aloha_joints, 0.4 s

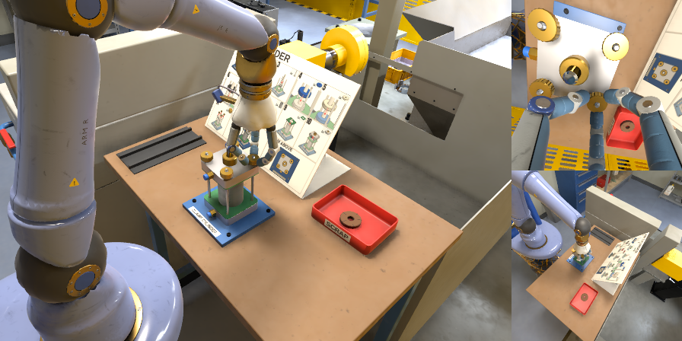R joints -5 11 -2 107 0 62 24, 464 22 163, 0 0 -100, 93 -36 0, 21, tips 0 -18 146, 17 9 146, -15 9 146. Torso joints 503. Base. Camera 1 -407 646, 57 52 -64, 69 -72 3
[-0.084, 0.199, -0.034, 1.865, 0.008, 1.079, 0.415, 0.15, 0.000, -0.018, 0.146, 0.017, 0.009, 0.146, -0.015, 0.009, 0.146, 0.503, 0.000, 0.000, 0.000]

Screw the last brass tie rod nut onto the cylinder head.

[-0.083, 0.198, -0.034, 1.863, 0.008, 1.084, 0.415, 0.18, 0.000, -0.021, 0.146, 0.018, 0.010, 0.146, -0.018, 0.010, 0.145, 0.503, 0.000, 0.000, 0.000]
